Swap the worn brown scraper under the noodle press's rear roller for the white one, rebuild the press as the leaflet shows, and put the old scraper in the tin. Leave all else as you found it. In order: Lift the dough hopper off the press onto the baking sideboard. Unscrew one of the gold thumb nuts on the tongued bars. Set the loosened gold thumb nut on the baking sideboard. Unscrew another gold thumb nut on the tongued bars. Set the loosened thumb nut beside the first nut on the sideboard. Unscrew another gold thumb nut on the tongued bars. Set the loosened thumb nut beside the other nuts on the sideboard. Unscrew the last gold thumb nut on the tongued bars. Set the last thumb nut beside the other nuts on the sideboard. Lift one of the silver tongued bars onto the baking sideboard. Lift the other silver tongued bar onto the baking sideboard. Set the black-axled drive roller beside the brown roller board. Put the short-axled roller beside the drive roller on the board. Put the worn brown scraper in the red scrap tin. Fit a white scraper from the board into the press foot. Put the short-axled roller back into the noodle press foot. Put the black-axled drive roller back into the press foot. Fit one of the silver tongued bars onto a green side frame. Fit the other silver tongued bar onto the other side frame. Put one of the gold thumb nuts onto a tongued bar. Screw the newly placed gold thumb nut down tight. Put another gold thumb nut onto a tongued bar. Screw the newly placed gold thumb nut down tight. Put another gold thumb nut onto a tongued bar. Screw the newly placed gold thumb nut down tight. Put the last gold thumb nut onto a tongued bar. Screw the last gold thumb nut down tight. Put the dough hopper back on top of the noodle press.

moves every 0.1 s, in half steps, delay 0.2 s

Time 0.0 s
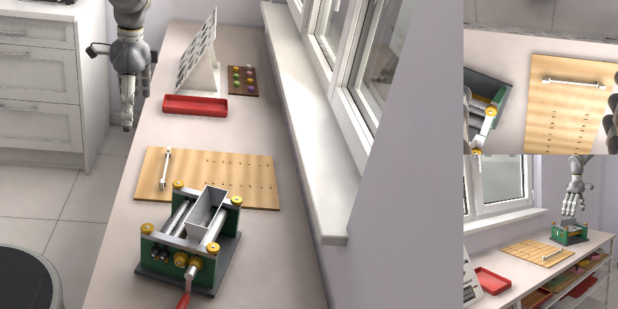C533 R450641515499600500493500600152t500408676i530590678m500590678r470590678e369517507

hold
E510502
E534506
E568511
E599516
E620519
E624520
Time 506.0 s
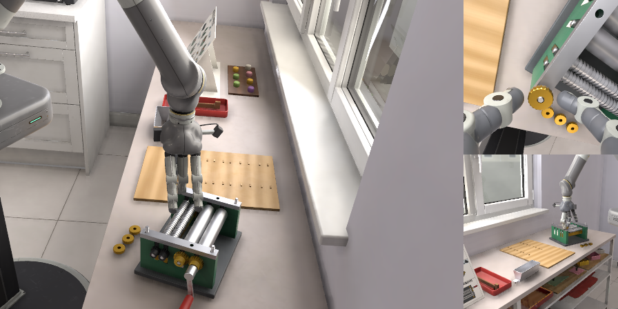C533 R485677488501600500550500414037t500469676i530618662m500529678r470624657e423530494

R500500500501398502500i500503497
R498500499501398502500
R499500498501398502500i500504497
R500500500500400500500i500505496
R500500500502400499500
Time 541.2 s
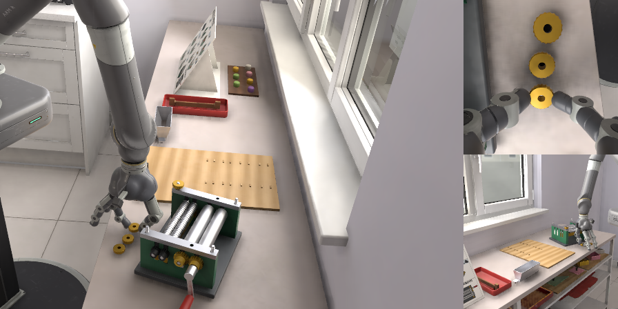C533 R459705475500600499405500530023t500476675i530597675m500522677r470596676e434541464

R501472502
R499448498
R498430499
R500422500
R505420503
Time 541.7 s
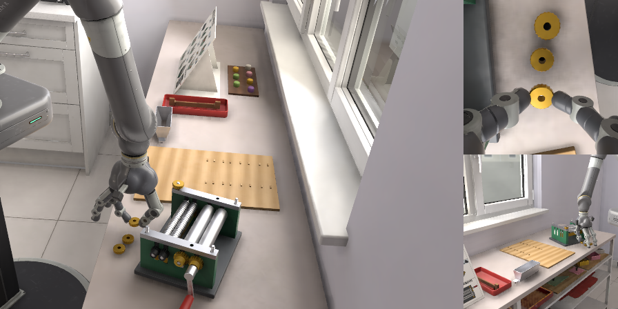C533 R460697475500600499405500530023t500476675i530594676m500522677r470595676e425534460

R512420507
R521422509
R533438508
R543456505
R558468501
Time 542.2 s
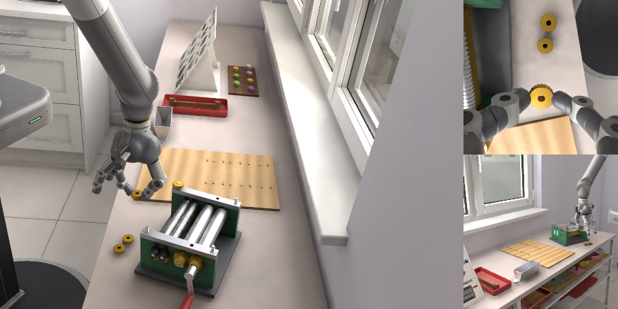C533 R463675477500600499405501530023t500476675i530594676m500522677r470595676e410524458

R572474499
R582478496
R586484495
R588490495
R588494497
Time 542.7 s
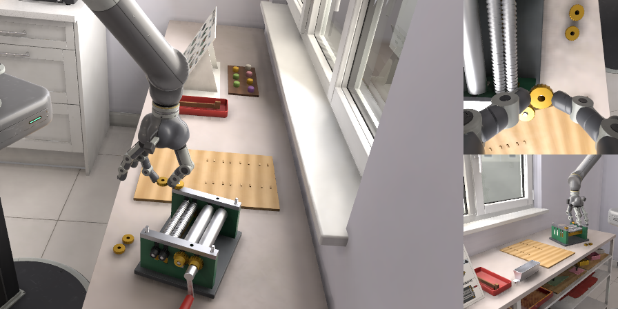C533 R482667477500600499405500530023t500476675i530594676m500522677r470595676e416529455

R587498499
R585502500499502498500
R585504500
R584506498
R576508498
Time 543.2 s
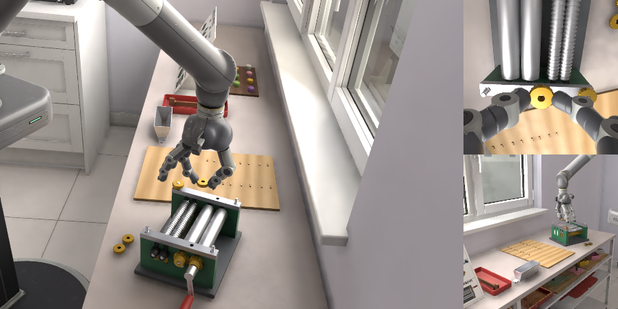C533 R506666477499600500405499530023t500476675i530594676m500522677r470595676e431540454

R561512496
R538520496
R518524497
R506514498
hold
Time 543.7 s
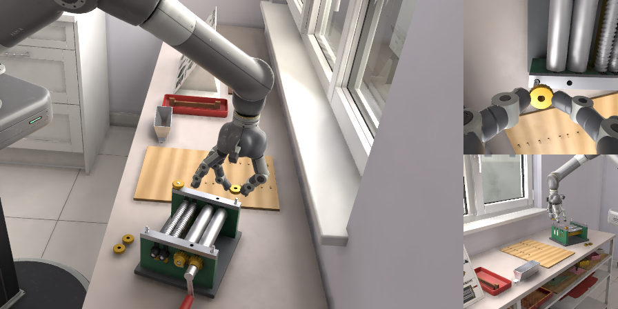C533 R522671476499600499405499531023t500476675i530594676m500522677r470595676e440551455

hold
hold
hold
R502502499
R501504498
R499506498
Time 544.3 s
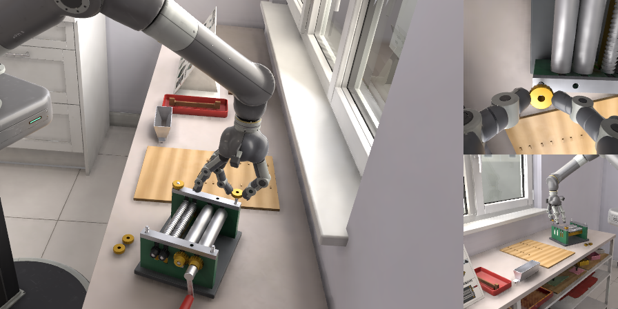C533 R523671476500600499405500530023t500476675i530594676m500522677r470595676e440551455

R500506500
R500506500
R500506500
R500506500
R500506500
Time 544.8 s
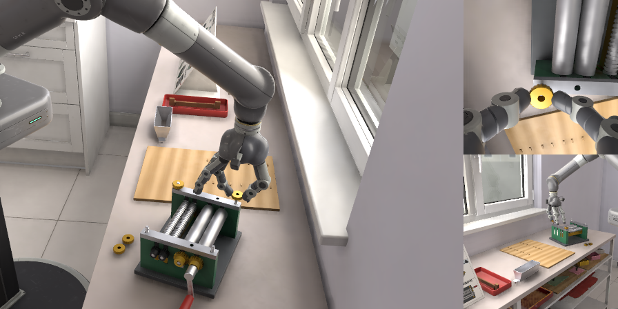C533 R523673476500600499405500530023t500477675i530594676m500522677r470595676e441552455

R500506500
R500504500
R500506500
R500506500
R500506500
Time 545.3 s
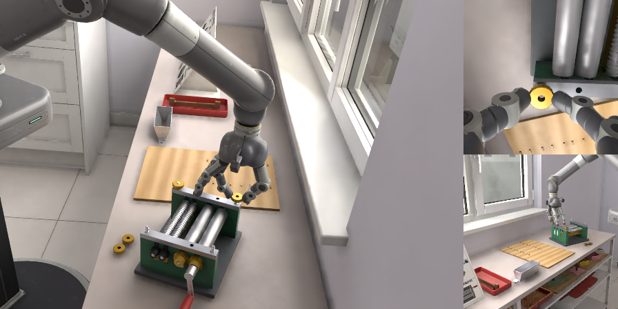C533 R523675476500600499405500530023t500477675i530594676m500522677r470595676e442553455

R500504500
R500500500
hold
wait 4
R499500498500544500500
R499500498500588500500
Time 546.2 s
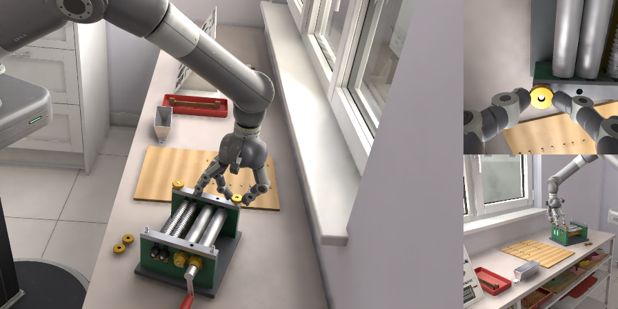C533 R523676476500600499406500535023t500477675i530594676m500522677r470595676e442553455

R499500498500600500500
R499500498500602500500
R498500499500604500500
R498500501500606500500
R498500501500606500500
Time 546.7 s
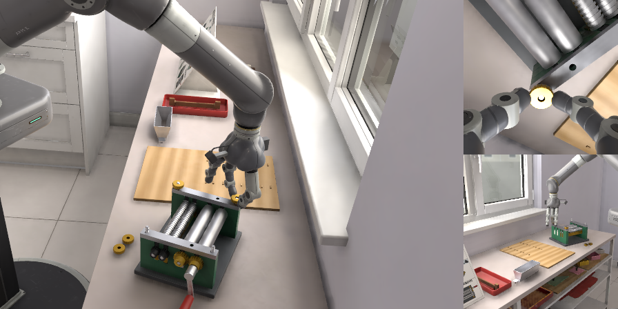C533 R522676475500600500468500595023t500477675i530594676m500522677r470595676e442551462

R496500501500606500500
R496500501500606500500
R497500503501606502500
R497500503501608502500
R497500503500608500500
